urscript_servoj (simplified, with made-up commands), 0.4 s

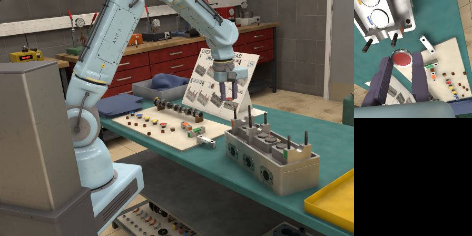R joints 54 26 18 107 -25 57 -88, 423 -305 209, 0 0 -100, -67 74 0, 29. Torso joints 505. Base. Camera -688 -627 535, 87 39 -32, 38 -92 -9
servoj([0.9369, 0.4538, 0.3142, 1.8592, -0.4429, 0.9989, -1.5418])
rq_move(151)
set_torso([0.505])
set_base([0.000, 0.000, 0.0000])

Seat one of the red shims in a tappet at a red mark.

servoj([1.0887, 0.5016, 0.3181, 1.7691, -0.4742, 1.0546, -1.7103])
rq_move(252)
set_torso([0.504])
set_base([0.000, 0.000, -0.0002])
